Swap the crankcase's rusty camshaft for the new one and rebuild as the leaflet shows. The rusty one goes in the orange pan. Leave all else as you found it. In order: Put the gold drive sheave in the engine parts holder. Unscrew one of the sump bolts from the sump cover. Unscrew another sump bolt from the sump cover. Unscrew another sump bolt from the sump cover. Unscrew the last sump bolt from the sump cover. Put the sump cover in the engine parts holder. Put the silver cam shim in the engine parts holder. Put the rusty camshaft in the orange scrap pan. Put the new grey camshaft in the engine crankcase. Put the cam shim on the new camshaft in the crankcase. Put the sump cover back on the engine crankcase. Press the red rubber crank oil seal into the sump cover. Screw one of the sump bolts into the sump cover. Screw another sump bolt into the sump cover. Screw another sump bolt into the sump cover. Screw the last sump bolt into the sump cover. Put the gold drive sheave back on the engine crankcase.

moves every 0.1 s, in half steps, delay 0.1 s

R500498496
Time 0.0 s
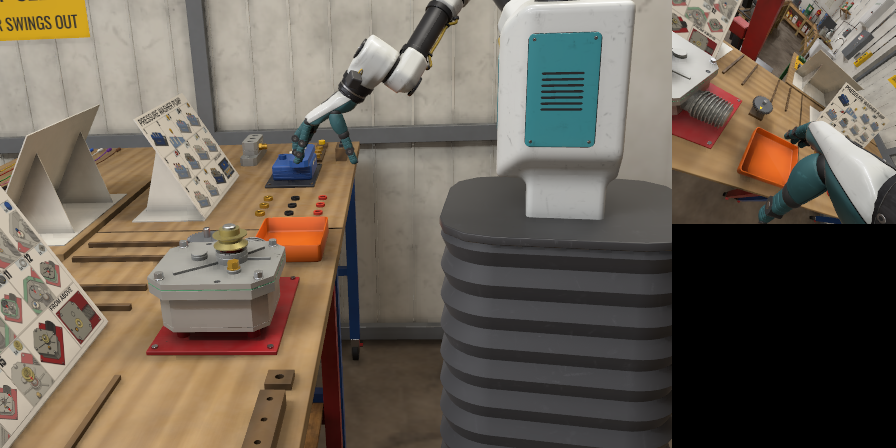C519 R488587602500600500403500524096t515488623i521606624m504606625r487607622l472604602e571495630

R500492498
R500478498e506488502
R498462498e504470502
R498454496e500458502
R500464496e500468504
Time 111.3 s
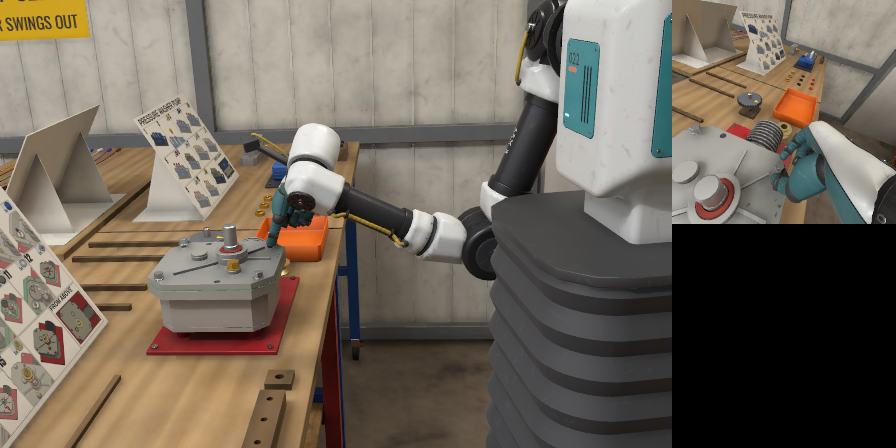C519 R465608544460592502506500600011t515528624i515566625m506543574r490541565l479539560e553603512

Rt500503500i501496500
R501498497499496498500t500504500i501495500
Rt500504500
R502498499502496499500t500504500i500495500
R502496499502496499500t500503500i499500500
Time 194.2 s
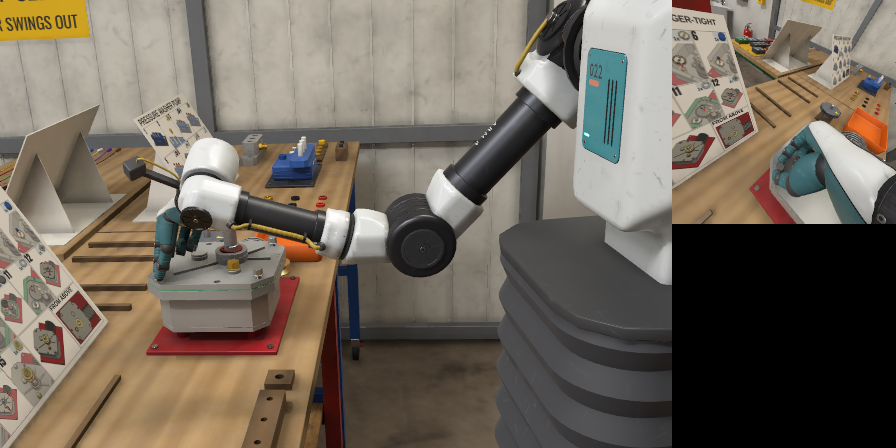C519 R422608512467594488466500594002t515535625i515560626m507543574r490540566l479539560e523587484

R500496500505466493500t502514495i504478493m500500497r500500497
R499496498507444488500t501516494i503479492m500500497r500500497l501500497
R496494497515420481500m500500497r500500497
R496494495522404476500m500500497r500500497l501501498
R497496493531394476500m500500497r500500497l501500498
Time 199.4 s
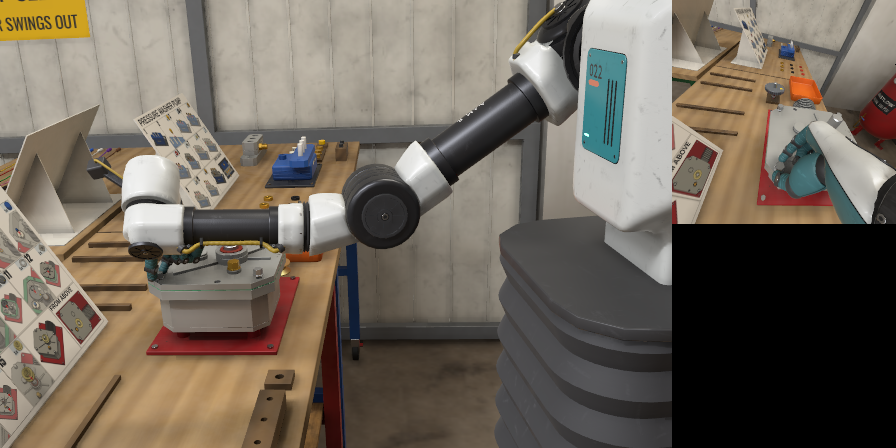C519 R422608511463592515538500592003t515534625i516560626m507543574r490541566l478539560e510573473

R503496496500496500500t500501499i500497499
R503496496500494500500t500507497i501491497m500500499l501500499
R504496498501490502500t501513495i503485494m500500497r500500497l501500497
R502496499501474502500t501517494i503481493
R503496501500450500500t501516495m500500497r500500497l501500497
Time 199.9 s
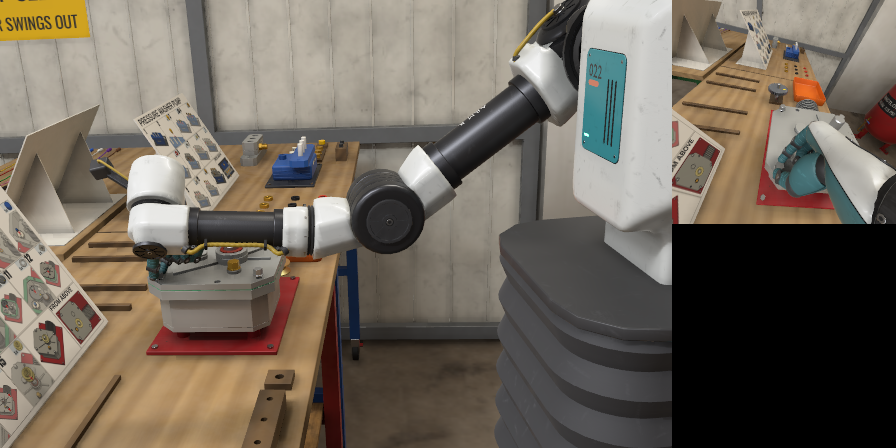C519 R422608511462592514534500594001t515536624i516559626m507544573r490541565l479539559e511575474

R504494503498422496500m500500497r500500497l501500498
R503494505500400491500t502515495m500500497l501500498
R498494505504388485500m500500497r500500497l500500498
R497494504511384477500
R496494500518384473500m500500497r500501497l500500498
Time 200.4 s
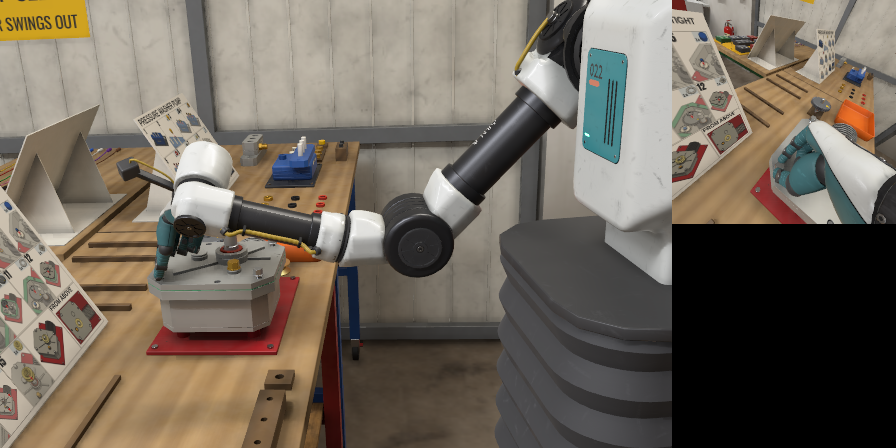C519 R422608512467594489470500595000t515536624i516559626m507544568r490540560l479539555e522587483

R494494496527386473500
R495494494533388477500m500500497r500501498l500501498
R497494490540390483500
R499496489543390488500m500501498r500501499l500501499
R504496489545388496500
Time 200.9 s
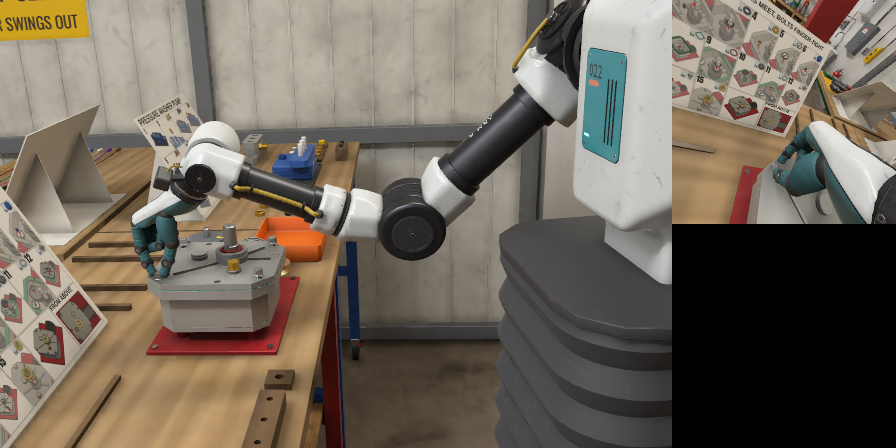C519 R422608512499600500402499521000t515536624i516558626m507544564r490541557l478540552e521584495

R506496490543386506500
R510498493537386513500m500500499r500501499l500501499
R512498497533386517500
R511498499523388520500
R510498502515394517500
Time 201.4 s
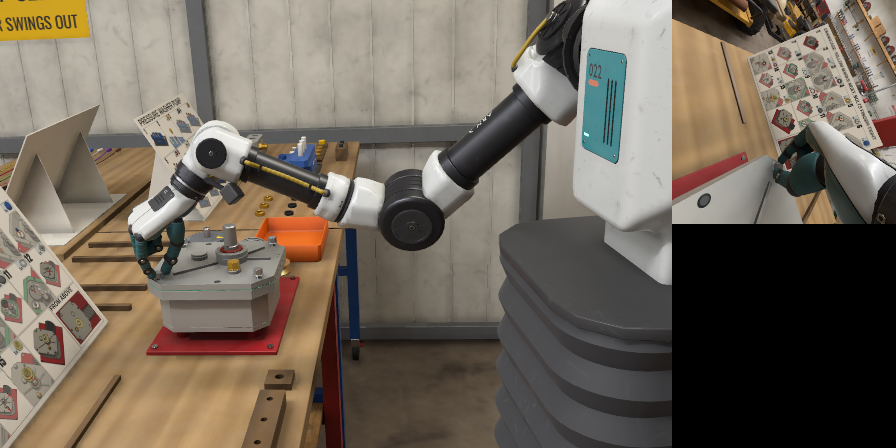C519 R422608511482595524420500440001t515536624i516558626m507545563r490543556l478542551e523583502

R506498504505414511500
R505496502503438505500
R503496501501464502500
hold
hold
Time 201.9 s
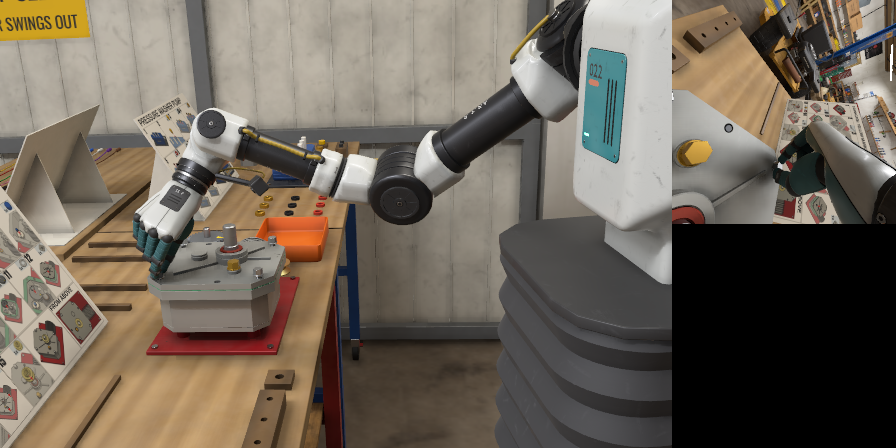C519 R422608511461591511472500404001t515536624i516558626m507545563r490543556l478542551e520576511

hold
Rt500510497i502490497
Rt500502500i500498500
R503496496500508500500t500498500i500502500
R503496496500522500500t500496500i499503500
R500498496498548496500t500493499i499506499m500500502r500499502l500499501
R499496494497574493500i500506499r500497503
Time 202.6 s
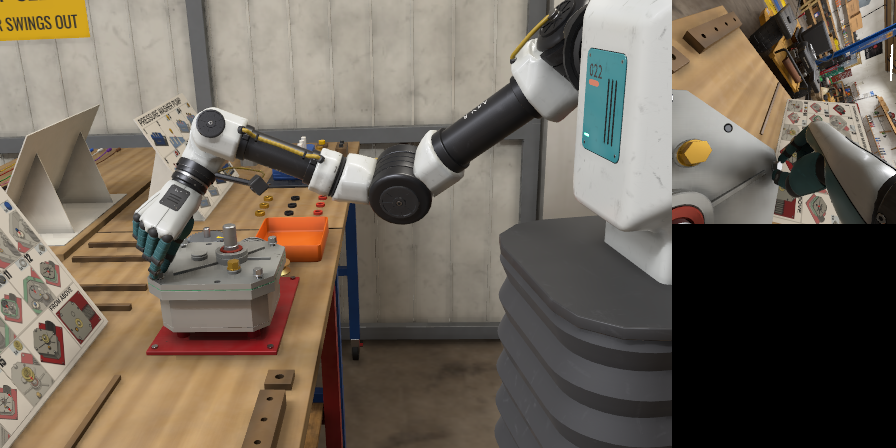C519 R422608511462592513468500405004t515533625i515561626m507545563r490543556l478542551e521577510

R497496493489594487500t500497500i500504500m500499507r500498506l501498505
R495494494483606484500i500501500m500499504r500499504l501499504
R495494498474612484500m499499506r500500503
R496494500466614485500m499500505r500500502l501499503
R498494501460614491500m500500505r500500502
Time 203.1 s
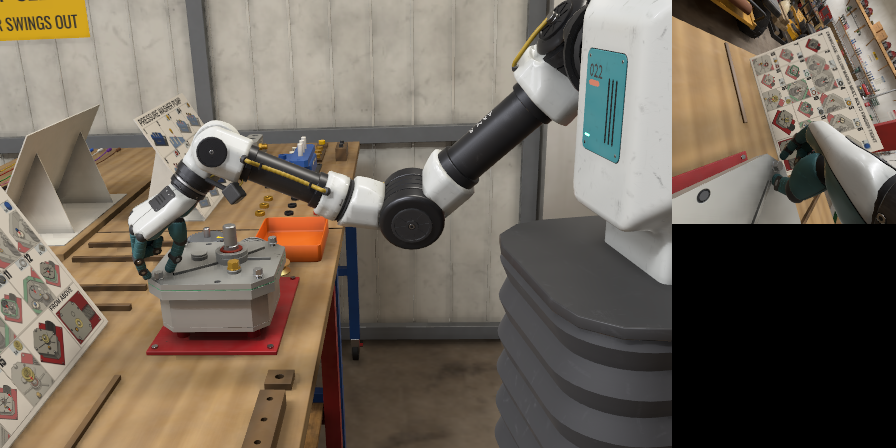C519 R422608512488597522411499454012t512528624i515566625m507543569r490540562l478540555e522583500

R503496501454616498500t507500501m500500502r500500502l500499502
R505494502454616507500m500500501r500500502l500500502
R509498505458614514500t501500500r500500502
R508498503461614521500t499500500m500500501
R509500500470612526500
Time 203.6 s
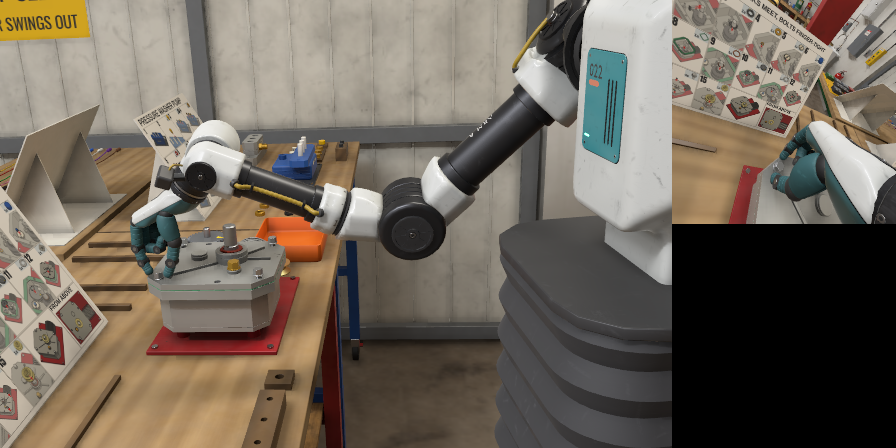C519 R422608512492599487416500555011t516528625i515566625m506543574r490540565l479539559e523586492

R507498497480612527500
R508500494486614527500
R506498490494614521500
R504498489500612513500
R499494489501596506500
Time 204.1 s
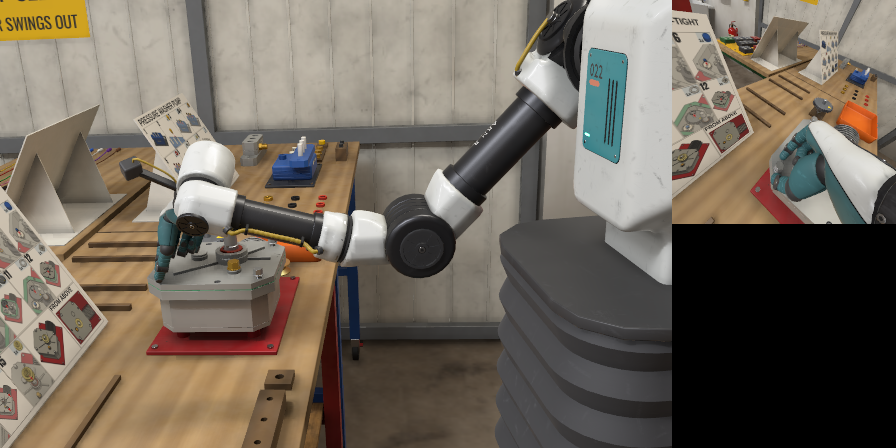C519 R422608511461592498495501600011t515528625i515566625m506543574r490540566l479539559e518583477

R498494492500576500500
R502494495499546498500
hold
hold
hold
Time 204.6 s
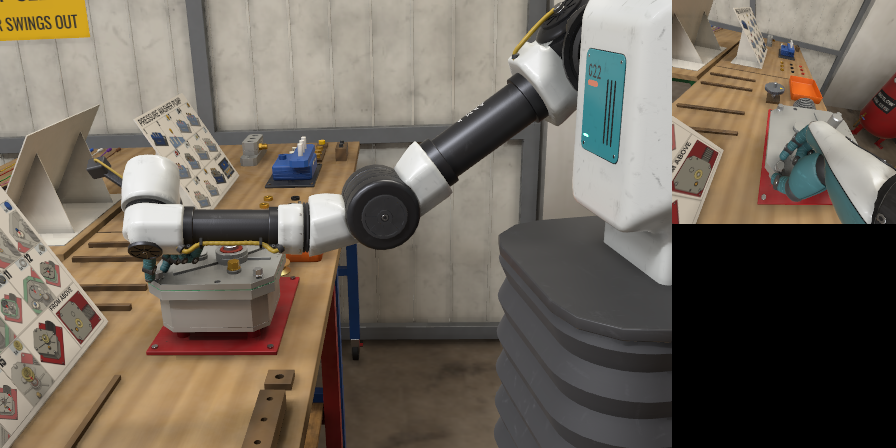C519 R422608511463592515540500592011t515528625i515566625m506543574r490540566l479539559e509573473

hold
R501498497502498499500t500506500i500496500
hold
R502496499501496502500t500506500i500495500
Rt500505500i500495500
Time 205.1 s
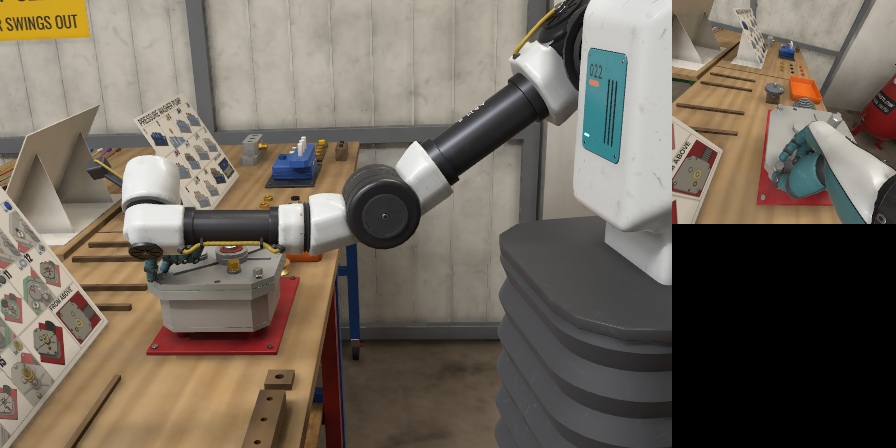C519 R422608511464592516539500592005t515533625i515563625m506543574r490540566l479539559e509573473

R504496500500496500500t500505500i501495500
R504496498500496500500t500502499i500498499
R502496499500492500500t500508497i501493497m500500499r500500499
R502496499501486502500t501514495i502487495m500500497r500500497l500500498
R503496501500462500500t502517494i503483494l501500497
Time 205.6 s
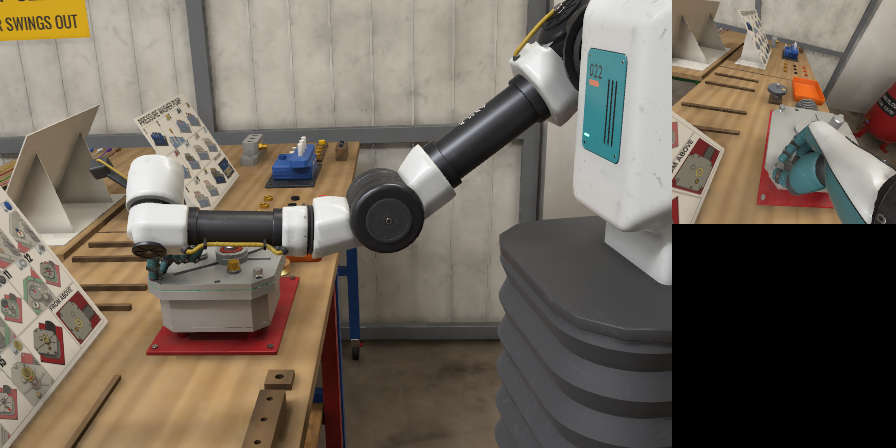C519 R422608511463592514535500594001t515536625i516560625m506543574r490540566l479539559e511574473

R504496505500436500500m500500497r500500497
R503496507500410496500m500500497r500500497l501501497
R501494506503392488500m500500497
R497494504508384480500m500500497r500500497l500500498
R495494503515384475500m500500497l500500498
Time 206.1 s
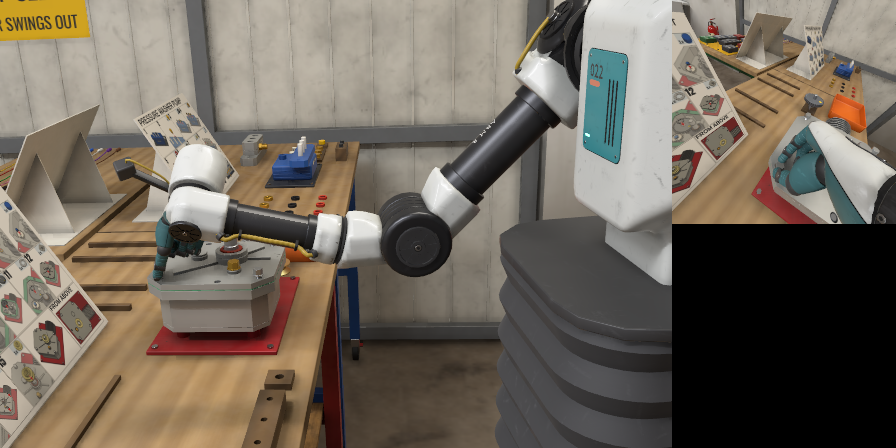C519 R422608512467594489470500595000t516537624i516559625m507544569r491540561l479540555e523587485

R493494499523384473500m500500497r499501497l500500498
R493494495530388474500
R496494491536390478500m500500497l500501499
R497494490541390484500
R502496490546390493500m500501498r500501499l500501499
